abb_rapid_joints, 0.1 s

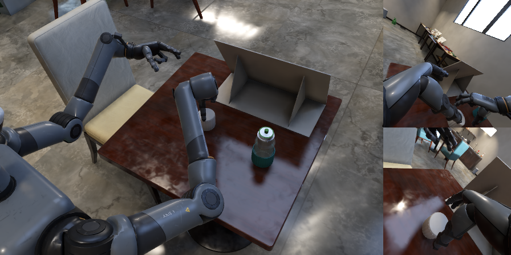R joints 58 30 -41 82 48 -72 19, 703 -42 847, 0 0 -100, 87 50 0, 90, tips 16 -7 124, 28 100 125, 6 100 124, -13 40 66. L joints 49 15 20 70 69 -79 25, 732 154 953, -11 -96 -26, -99 11 0, 94, tips 17 9 123, 29 -102 125, 6 -102 125, -13 -40 67. Torso joints 505. Camera 50 -562 1692, 49 44 -75, 61 -79 -7
T_ROB_R: MoveAbsJ [58.1,29.6,-40.9,82.4,48.4,-72.2,19.4], vmax, fine, tool0;
T_ROB_R: g_MoveTo 90.3;
T_ROB_R: Set_thumb [16.4,-6.9,123.7];
T_ROB_R: Set_index [28.4,99.6,125.0];
T_ROB_R: Set_middle [5.6,100.1,124.3];
T_ROB_R: Set_ring [-13.1,40.2,66.4];
T_ROB_L: MoveAbsJ [48.7,14.7,19.9,70.5,69.2,-79.0,25.5], vmax, fine, tool0;
T_ROB_L: g_MoveTo 94.0;
T_ROB_L: Set_thumb [16.8,8.6,123.1];
T_ROB_L: Set_index [28.6,-101.8,124.9];
T_ROB_L: Set_middle [5.6,-102.0,124.6];
T_ROB_L: Set_ring [-13.1,-40.2,66.6];
Set_torso [504.9];

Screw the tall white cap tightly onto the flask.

T_ROB_R: MoveAbsJ [57.0,29.3,-41.4,82.1,47.7,-70.9,19.2], vmax, fine, tool0;
T_ROB_R: g_MoveTo 90.2;
T_ROB_R: Set_thumb [16.6,-7.2,123.6];
T_ROB_R: Set_index [28.8,99.5,125.0];
T_ROB_R: Set_middle [5.6,100.3,124.3];
T_ROB_R: Set_ring [-13.2,40.7,66.3];
T_ROB_L: MoveAbsJ [48.8,14.7,19.9,70.3,69.2,-79.0,25.4], vmax, fine, tool0;
T_ROB_L: g_MoveTo 93.7;
T_ROB_L: Set_thumb [16.9,8.8,123.6];
T_ROB_L: Set_index [28.6,-101.1,125.3];
T_ROB_L: Set_middle [5.6,-101.7,124.9];
T_ROB_L: Set_ring [-13.1,-40.2,67.0];
